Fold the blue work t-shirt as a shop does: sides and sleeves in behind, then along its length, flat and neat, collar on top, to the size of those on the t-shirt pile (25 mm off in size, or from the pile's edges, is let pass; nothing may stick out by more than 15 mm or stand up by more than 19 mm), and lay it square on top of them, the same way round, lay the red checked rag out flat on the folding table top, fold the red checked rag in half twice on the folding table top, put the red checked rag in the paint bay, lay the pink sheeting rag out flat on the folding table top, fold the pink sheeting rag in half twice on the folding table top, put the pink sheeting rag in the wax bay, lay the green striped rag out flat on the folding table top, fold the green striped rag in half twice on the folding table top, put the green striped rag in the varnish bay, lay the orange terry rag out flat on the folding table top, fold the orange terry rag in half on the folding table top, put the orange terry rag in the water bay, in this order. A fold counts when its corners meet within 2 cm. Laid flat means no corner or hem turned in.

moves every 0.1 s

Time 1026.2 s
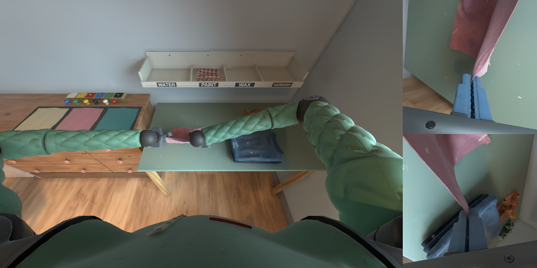C553 R517673379541572556501438578002e614589351 L441671379510578562500562422002e328581301 E500552

R501518478506500500500 L501519477506500500500
R500519478506500500500 L501519477506500500500e501515493
R499519478506500500500e488517498 L501519478506500500500
R499520477506500500500 L500519477506501500500
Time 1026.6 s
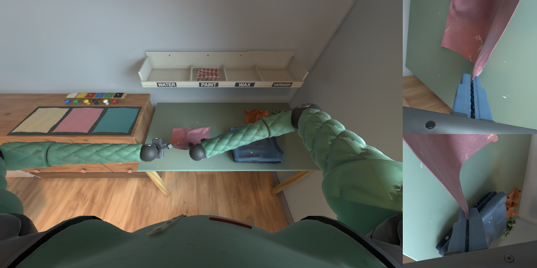C552 R517681369541566563501431572002e611596350 L441680370510572569501569428002e327588296 E500552

R500519477506500500500 L500519477507500500500
R502518478506500500500 L500518478507500501500
R503517479506500500500 L501516479506500501500
R501515480506500500500 L501515480506500500500
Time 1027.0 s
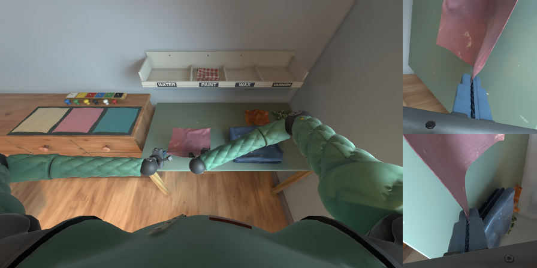C552 R517690360541560568501425566002e608605347 L441688360510565575500576435002e327595291 E500552

R500514480506500500500e488515496 L501515481506500500500
R500513482505500500500e489514496 L500513482505500500500
R501513483504500500500e491514495 L500512484504500500500
R501512484504500500500e492513495 L501511485504500500500
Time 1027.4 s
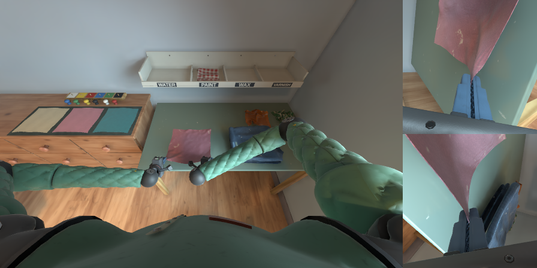C552 R517696353541555573501420560002e604612345 L441695353510559580500580441002e328601287 E500552

R501511484504500500500e492513495 L501511485504500500500
R502510485504500500500e493512495 L501511486504500500500
R501510486504500500500e488507500 L500510486504500500500
R501509486504500501500e465484521 L500509486505500500500
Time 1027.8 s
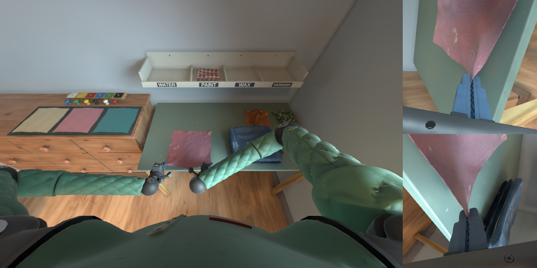C552 R517702346541550576501416555002e600616343 L440700347510554583500584445002e329606284 E500552

R500507488504500500500e449471532 L500507487505500500500
R500505492503501500500e456475524 L500505490
R502503494502502500500e472486513 L501503494502500500500
R503500497501501500500e485491507 L502501496
